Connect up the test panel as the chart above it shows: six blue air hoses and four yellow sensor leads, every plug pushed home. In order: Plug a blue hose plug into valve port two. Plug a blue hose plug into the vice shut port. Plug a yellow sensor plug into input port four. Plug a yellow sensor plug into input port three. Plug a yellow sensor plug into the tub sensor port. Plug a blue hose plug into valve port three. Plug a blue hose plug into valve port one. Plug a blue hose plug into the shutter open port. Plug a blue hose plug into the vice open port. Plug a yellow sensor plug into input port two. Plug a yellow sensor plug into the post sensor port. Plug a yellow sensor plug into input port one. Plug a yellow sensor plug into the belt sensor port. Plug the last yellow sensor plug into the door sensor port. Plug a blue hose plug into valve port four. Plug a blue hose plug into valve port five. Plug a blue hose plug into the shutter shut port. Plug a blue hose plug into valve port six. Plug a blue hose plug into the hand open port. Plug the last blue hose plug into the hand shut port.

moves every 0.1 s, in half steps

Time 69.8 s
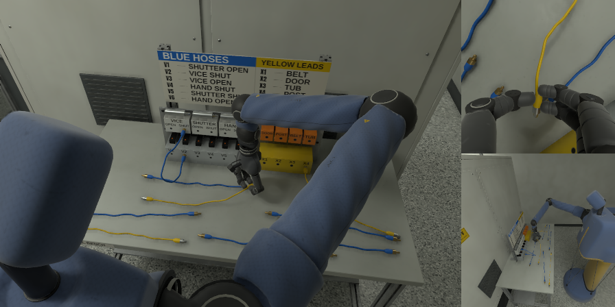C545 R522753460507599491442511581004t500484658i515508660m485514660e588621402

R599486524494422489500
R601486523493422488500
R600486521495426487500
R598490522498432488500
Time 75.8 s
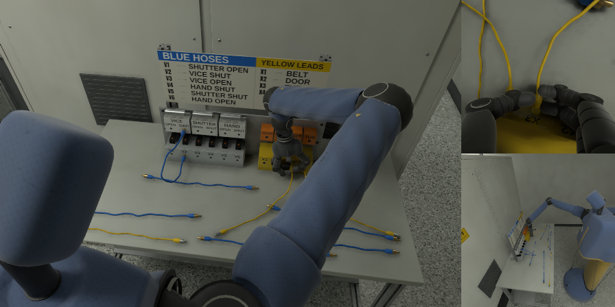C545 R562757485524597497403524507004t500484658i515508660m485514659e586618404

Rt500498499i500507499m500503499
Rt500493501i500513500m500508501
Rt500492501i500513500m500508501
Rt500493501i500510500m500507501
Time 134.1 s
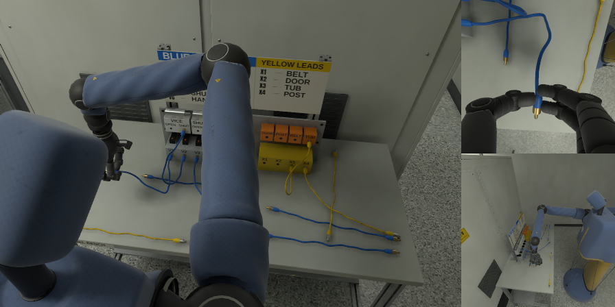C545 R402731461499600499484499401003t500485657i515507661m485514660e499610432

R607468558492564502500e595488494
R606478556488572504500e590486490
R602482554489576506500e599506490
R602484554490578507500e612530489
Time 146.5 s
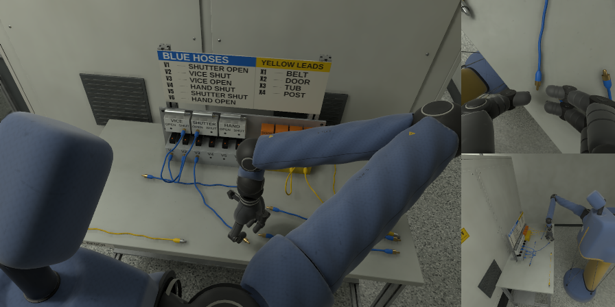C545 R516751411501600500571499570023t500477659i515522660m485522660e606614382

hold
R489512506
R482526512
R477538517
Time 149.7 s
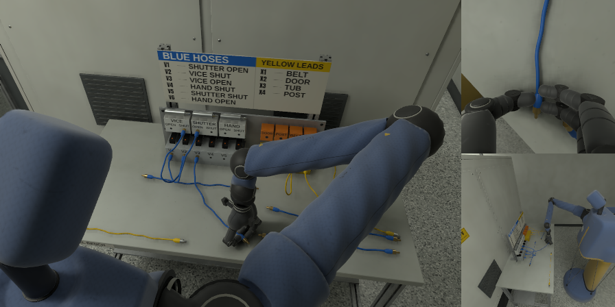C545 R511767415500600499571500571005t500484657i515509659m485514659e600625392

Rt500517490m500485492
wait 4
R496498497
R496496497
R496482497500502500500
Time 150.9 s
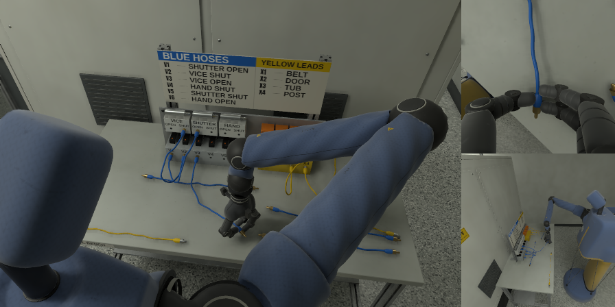C545 R508756419500600500580500560005t500484657i515509660m485514660e598619392

R447418563500560500500t500516491i500484491m500485492
R441416568499566498500t500518489i500482489m500484491
R441418568499566498500
R439426572500568500500e451468531
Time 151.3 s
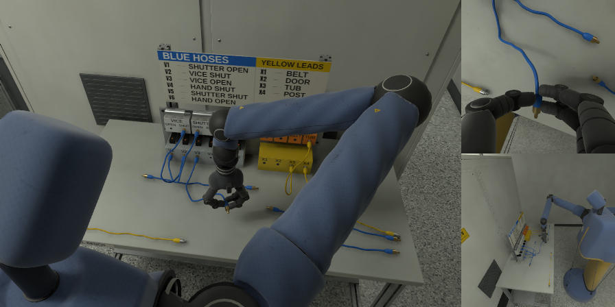C545 R497739433500600499598500518005t500485657i515509661m485514660e588609399

R435440574501570502500e452480533
R436458571500578504500e456498533
R439472567501584506500e462508530
R444482560503590505500
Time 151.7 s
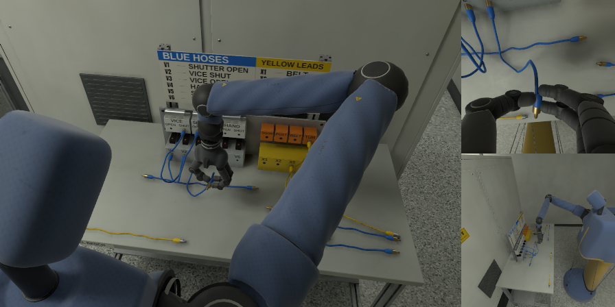C545 R484730449497600500592502462005t500485657i515509661m485514660e578606406

R449486553505592504500
R452488549507594505500
R453490548507596505500e472524524
R452490546509596504500e462518527
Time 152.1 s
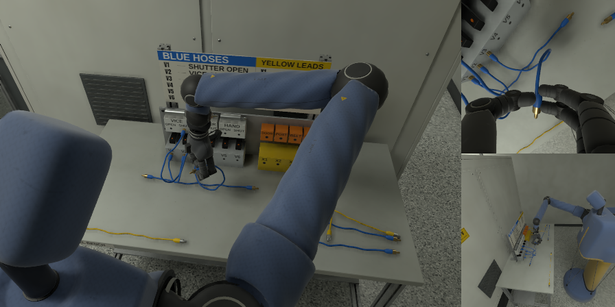C545 R474728461496600506546507412005t500485657i515509661m485514660e571610412

R449488548508594502500e449512532
R451490547509594500500e438512536
R449490548509594500500e427508537
R451490547508594498500e416504539
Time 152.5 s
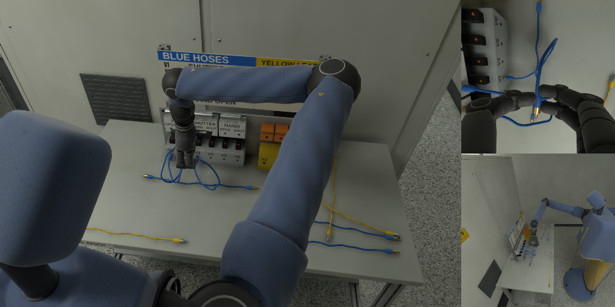C545 R464726472501599512478512403005t500485657i515509661m485514660e558612420

R451490547507592496500e393458533
R451490547509592495500e378438527
R450488550508592493500e371442522
R451494549506590494500e372474524
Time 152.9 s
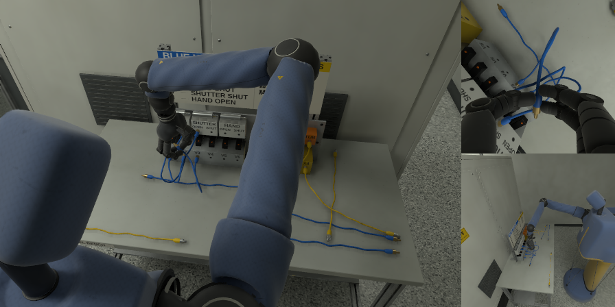C545 R454725482513598512423518439004t500485657i515509661m485514660e533602426

R451494552505588493500e366486521
R451500556505584493500e366514522
R445502562503580494500e368538521
R453514555502558495500e381538515
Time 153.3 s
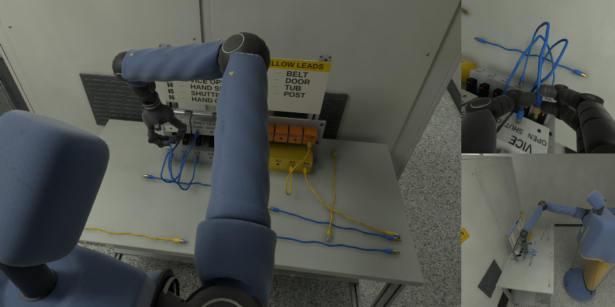C545 R444725495523597502403523497004t500485657i515509661m485514660e506604431

R470528546503530496500e401520506
R488530536504510498500e429506500
R497522529e454508500
R502510517
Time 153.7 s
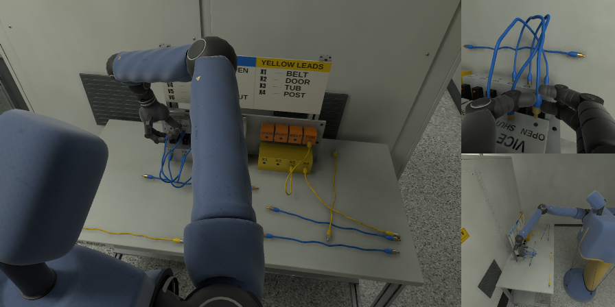C545 R440731503525597499404525511004t500485657i515509661m485514660e490605431

Rt500517490i500483490
Rt500516491i500484491m500486492
R499498498t500512493i500487492m500488494
hold
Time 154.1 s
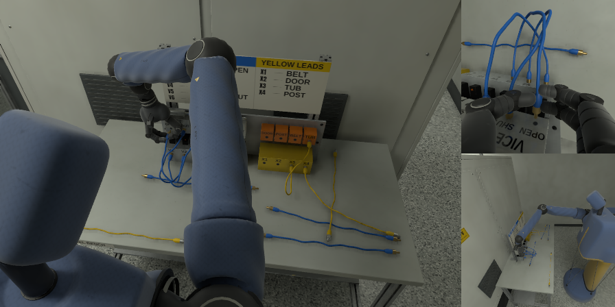C545 R440732504524597500404524510005t500485657i515509661m485514660e490606431

R499496503496500500500i500487492
R500492509491498500500t500513493
R499494512491498500500
R500496509
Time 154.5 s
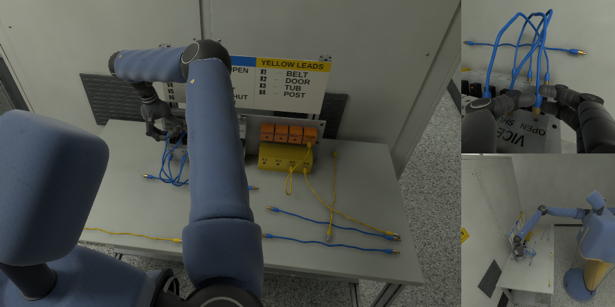C545 R441731506524597496403524508005t500485657i515509661m485514660e487608431

R501498506
R501496506
R499498507
R499498507
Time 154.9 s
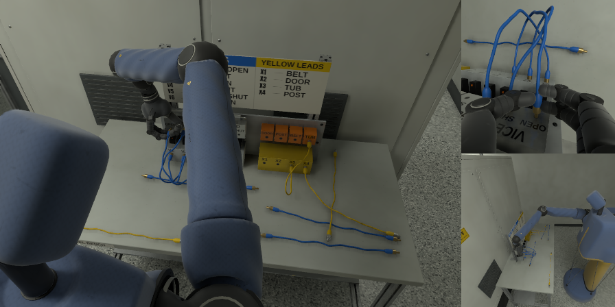C545 R441731508524597495403524508005t500485658i515509661m485514660e485609431

Rt500514492i500485491m500487493
Rt500516491i500484490m500485492
R501498502t500518489i500482489m500484491
hold
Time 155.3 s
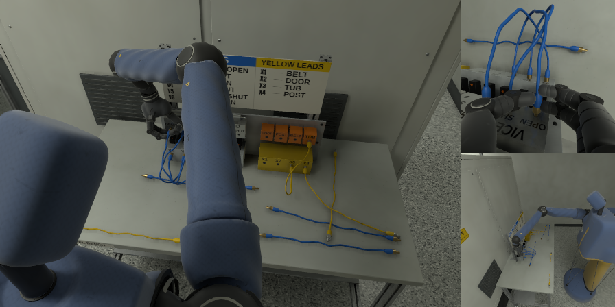C545 R441731509524597495403524508005t500485657i515509661m485514660e485609431

hold
R501496506
R501496511
R501498515
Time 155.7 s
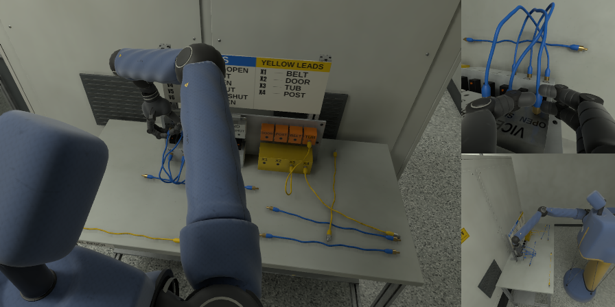C545 R441731510524597495403524508004t500485657i515509661m485514660e484610431

R502496517
R503496519502500499500
R503498519
R503496514
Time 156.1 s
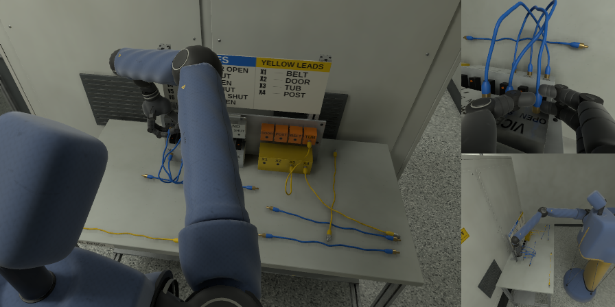C545 R441731511524597496403524508004t500485657i515509661m485514660e482611431

hold
hold
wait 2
R502496508
R501496502
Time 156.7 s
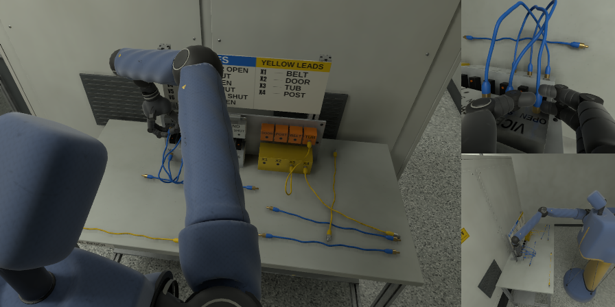C545 R441731511524597496403524508004t500485657i515509661m485514660e483611431

R501498497
R500496496
R500496496
hold
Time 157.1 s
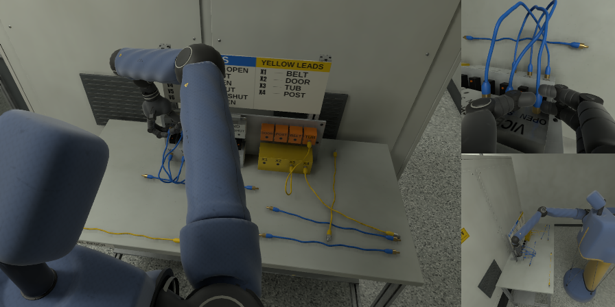C545 R441731511524597496403524508004t500485657i515509661m485514660e484610432

hold
Rt500516490i500485490m500486492
Rt500507496i500495495m500494496
Rt500496500i500508498m500504499
Rt500492502i500512499m500507500
Rt500491502i500512499m500507500
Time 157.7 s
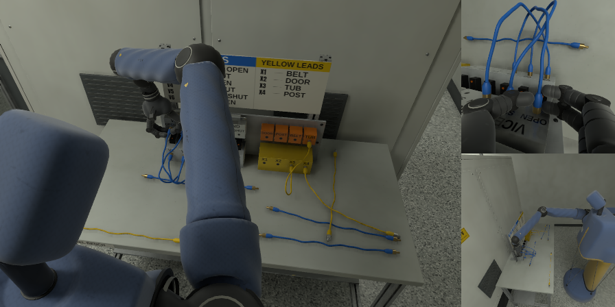C545 R441731511524597496403524508015t500480658i515517660m485518660e484610431

Ri500508500m500506501
Rt500498500i500503500m500502500
hold
Ri500499500
R499498498t500501500
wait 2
R498498496
hold
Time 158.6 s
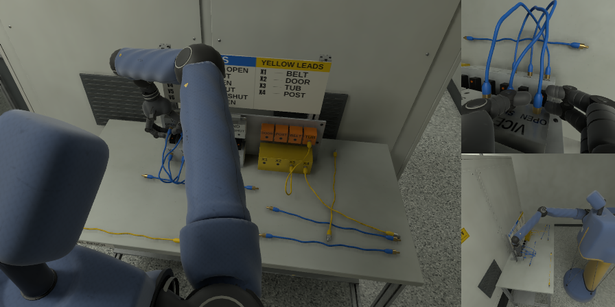C545 R441731511524597496403524508023t500477659i515522660m485522660e484610431

R500492496
R499480494
R501466488500498500500
R501458477500494500500
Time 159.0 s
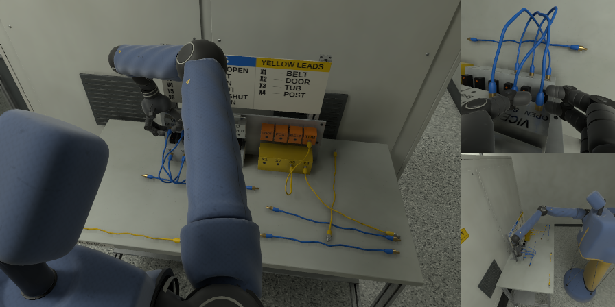C545 R442726509524597496403524507023t500477659i515522660m485522660e485607431

R506464456498478501500e538454491
R514480433499454503500e568438486
R518492420500430504500e586434483
R517498418498412505500e589438479
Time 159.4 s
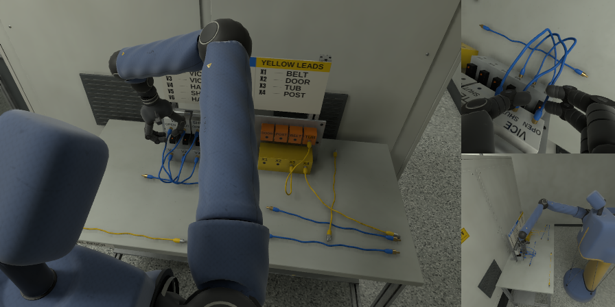C545 R444723496522597506408523469022t500477659i515522660m485522660e499593427

R515500423497402506500e582444476
R514504429494400506500e577452474
R513506432494398506500e573458474
R514506433493398504500e571462475
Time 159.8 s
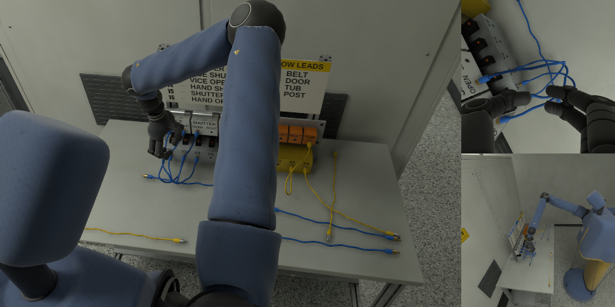C545 R448725481511598515453519414022t500477659i515522660m485522660e515581421

R516508432495398503500e566470475
R515508435495400503500e562474476
R515510435492400502500e554480478
R513512436493398499500e544482481
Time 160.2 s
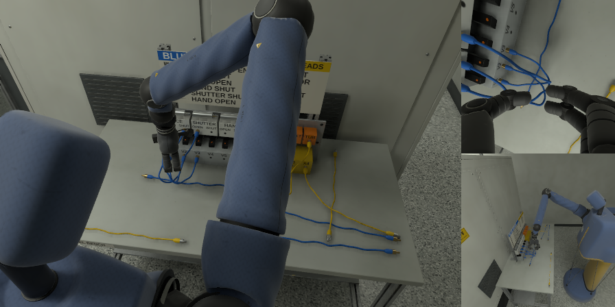C545 R451727467499599515524514404022t500477659i515522660m485522660e527573415

R513518436493398499500e533488485
R514520438493400499500e523488488
R512522439495402498500e511490492
R511524437495398496500e500490496
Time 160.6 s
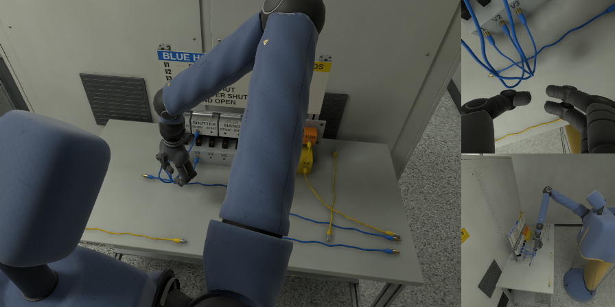C545 R454732454492599507583510445022t500477659i515522660m485522660e531569412

R512526434497398495500e487490498
R511526437497400495500e478488498
R511526437497400495500e470490500
R510526435499400494500e462488500
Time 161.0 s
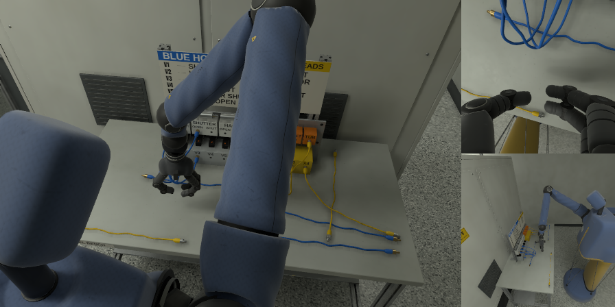C545 R457738440494600500598506517022t500477659i515522660m485522660e525566411

R512526434502398495500e457488501
R510524435502400495500e453490501
R512526434502402495500e488512511
R513528432503402496500e548556526
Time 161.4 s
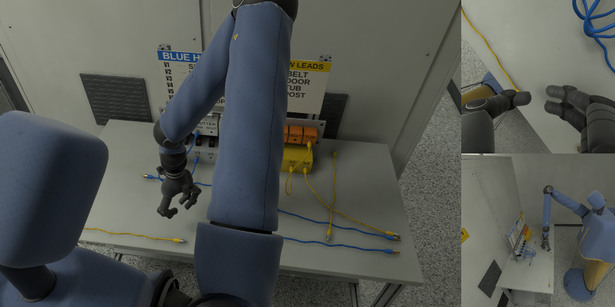C545 R460744426498600498561502579022t500477659i515522660m485522660e518564412

R516530430503412496500e592588535
R516530430503426496500e592600535
R512526434501446497500e574594528
R506520449502470499500e556576520
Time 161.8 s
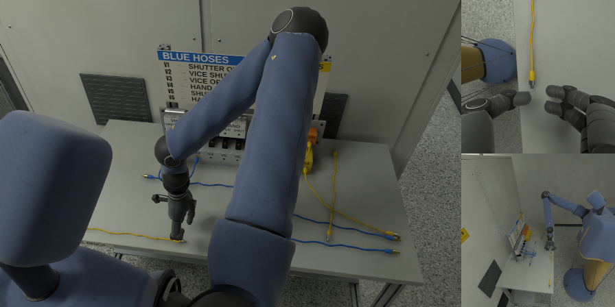C545 R463750413500600499517501599022t500477659i515522660m485522660e535583418

R502512465502486499500e541556512
R498504483
hold
R499498498
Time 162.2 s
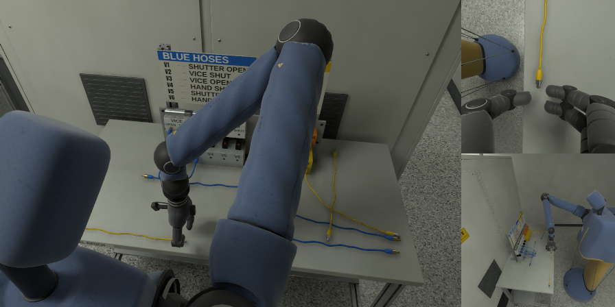C545 R463752410500600500514500599022t500477659i515522660m485522660e540590420

hold
hold
hold
R499498498
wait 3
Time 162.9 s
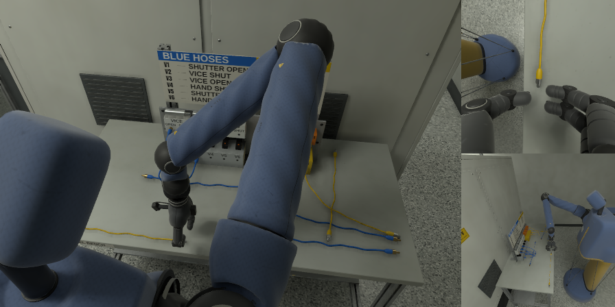C545 R464752410500600500514500599022t500477659i515522660m485522660e540590419

R490506499
R479516500
R471528502
R468536504499498498500
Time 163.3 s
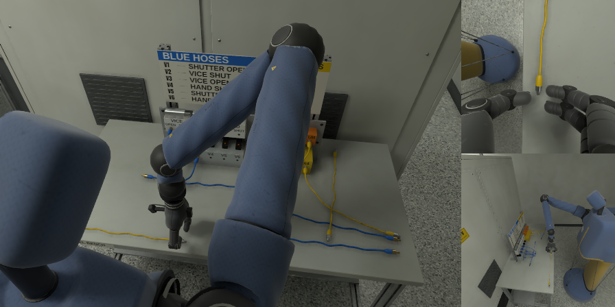C545 R460756410500600500514500599022t500477659i515522660m485522660e537593422

R470536503
R476532502
R486530499
R494532497
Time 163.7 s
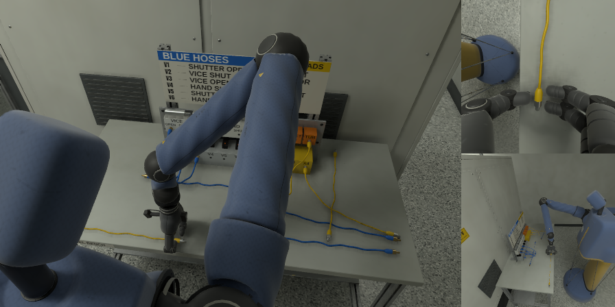C545 R456764411501600499513501599022t500477659i515522660m485522660e530600426

R496524497
R497514499
R497506499
hold
hold
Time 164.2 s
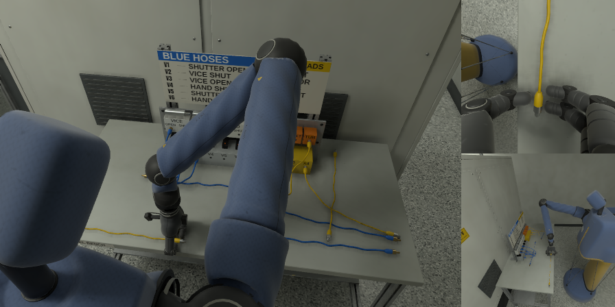C545 R455767411501600500513500599022t500477658i515522660m485522660e530604427

Rt500504500i500496500m500495500
hold
Rt500504500i500496500
Rt500503500i500496500m500496500
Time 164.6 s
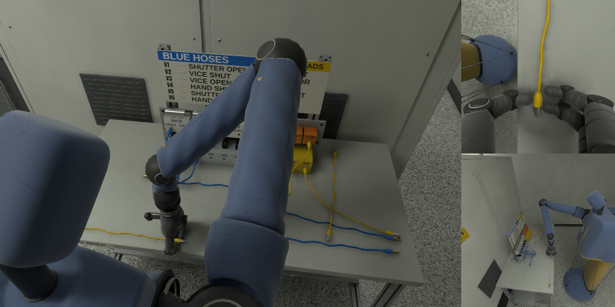C545 R455767411501600500513500599014t500481658i515518659m485517660e530604427

Ri500496501m500496501
Rt500503501i500496501m500496501
Rt500498500i500496500m500501500
Ri500495500
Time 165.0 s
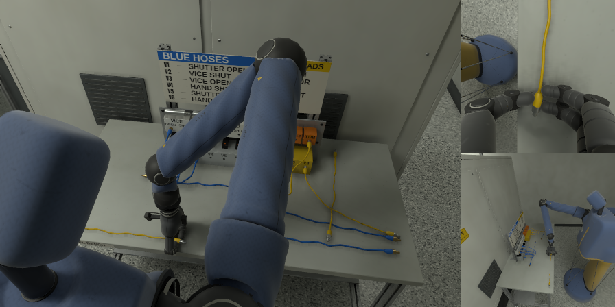C545 R455767411501600500513500599011t500482659i515514660m485515660e530604427

Ri500495500
Ri500495500
Ri500495500
Rt500505499i500498499m500497499
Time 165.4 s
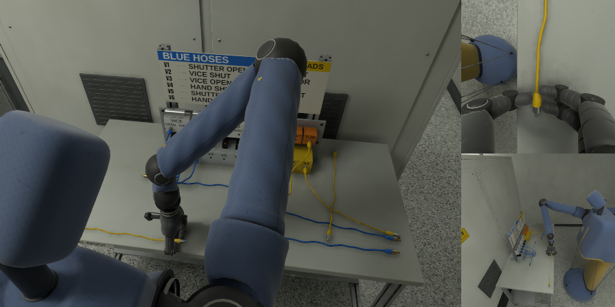C545 R455767411501600500513500599011t500480658i515509660m485516660e530604427

Rt500512495i500493496m500491497
Rt500519490i500488492m500486493
Rt500519488i500486491m500485492
Rt500519489i500485492
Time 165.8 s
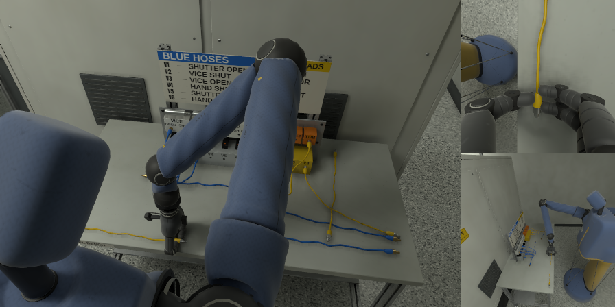C545 R455767411501600500513500599006t500484657i515509659m485514659e530604427

Rt500517490i500486492m500486493
Rt500513493i500489495m500489495
Rt500515492i500488494m500488495
Rt500516490i500486492m500486493
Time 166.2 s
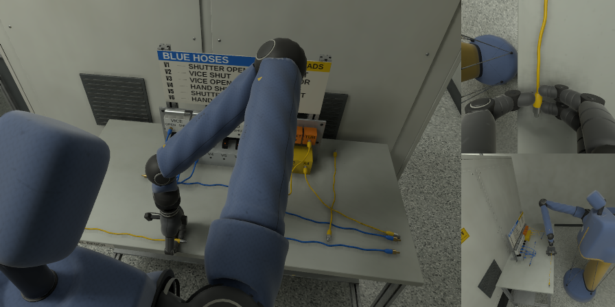C545 R455767411501600500513500599006t500484658i515509659m485514659e530604427

Rt500518488i500484491m500484492
hold
hold
R499498498
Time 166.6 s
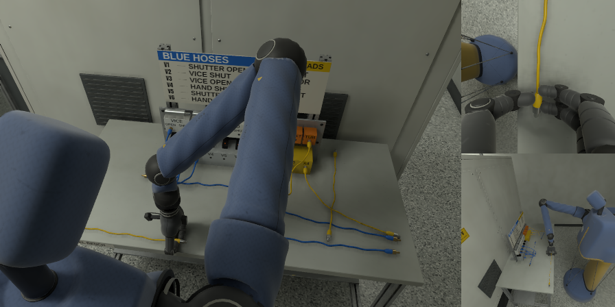C545 R455767411501600499513500599005t500484658i515509659m485514659e530604427

R496488497
R493470499t500517490i500486492m500486493e502474492
R485436501t500514492i500488494m500489495e502444483
R476396502i500489495e504414470
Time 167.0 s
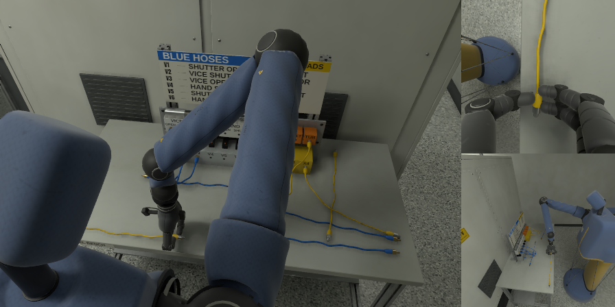C545 R454758411500600500513500599005t500484658i515509660m485514659e530598426

R457362505t500515492i500488494e496390459
R431336510500500500500t500517490i500486492m500486493e480376450
R406332515500518500500t500519488i500485491m500485492e466384450
R393338517499550498500i500484491m500484492e457406458
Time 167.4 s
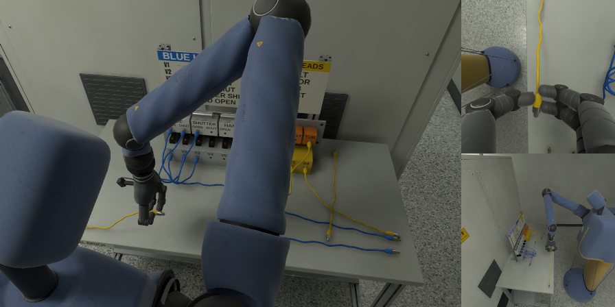C545 R439725414500600501522499597005t500484658i515509660m485514660e525573416

R387354518497576499500t500519488e451430465
R381364519498588501500e445444473
R375374518498590501500e435458481
R365378512500592500500
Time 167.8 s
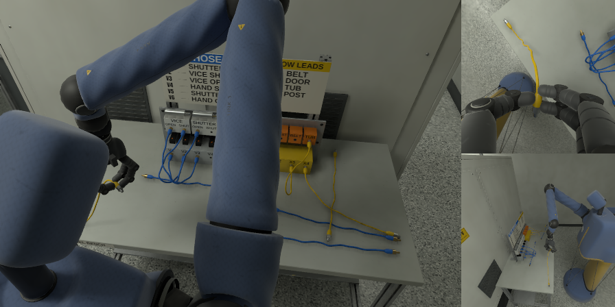C545 R414697418500600500576500565005t500484659i515509660m485514660e513559409

R353380507500596500500
R357380496500596500500
R366378484500600500500
R392388472500600500500
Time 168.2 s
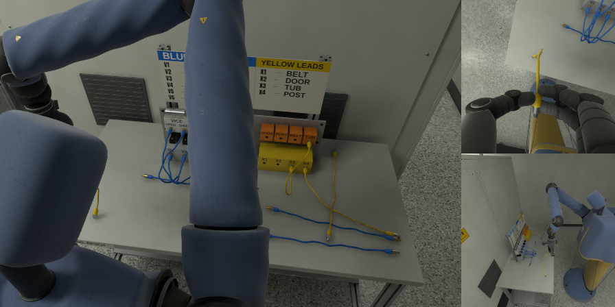C545 R386672417501600500600499499005t500484659i515509660m485514660e493554406

R421404463500600500500e445486482
R449432461500600500500e467496493
R473462467500596500500e483512507
R489484479500596500500e496524518
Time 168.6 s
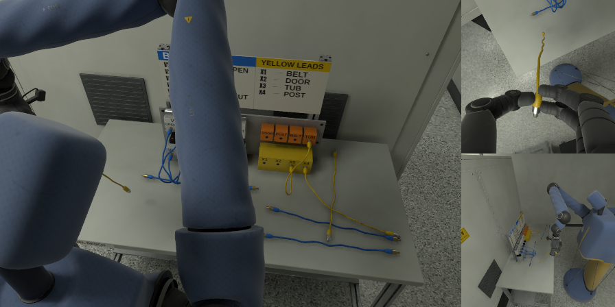C545 R377659410501600500575499434005t500484659i515509660m485514660e485553404

R500494496500600500500e504530525
R510498515500602500500e512510509
R525498539500602500500e522472481
R544496560500600500500e535460472
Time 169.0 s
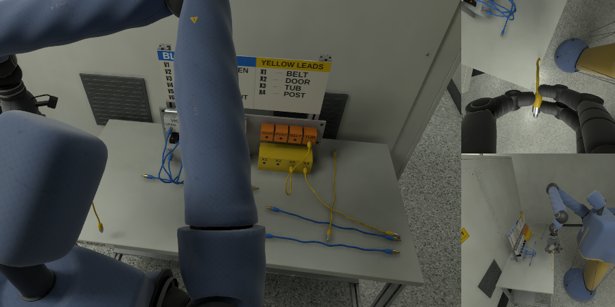C545 R380659416501600500509500400005t500484659i515509660m485514660e487553404

R565494583500602500500e554478487
R591498601500602500500e572492498
R623500613500602500500e593498500
R650498612502604499500e616514508
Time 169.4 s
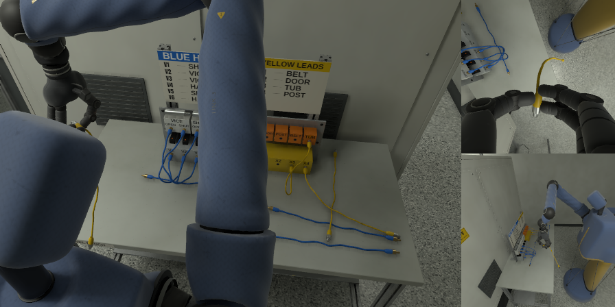C545 R402659438500600499438499421005t500484659i515509660m485514660e502550402

R674496599502604499500e637528510
R687496581502602499500e641512487
R692498557501602497500e628480451
R685496534501602497500e622480443
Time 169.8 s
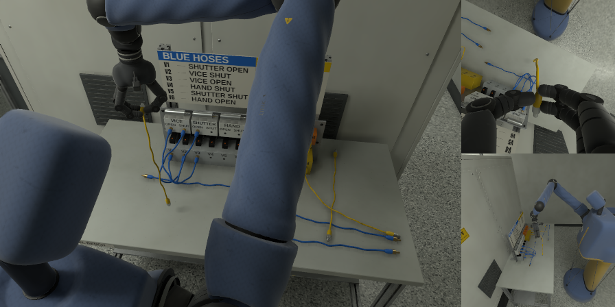C545 R442660454500600499401500486005t500484659i515509660m485514660e532551398

R672498511501602497500e625500450
R666516499501604497500e620506449
R659542491501602497500e618524457
R653566488499596498500e621552471
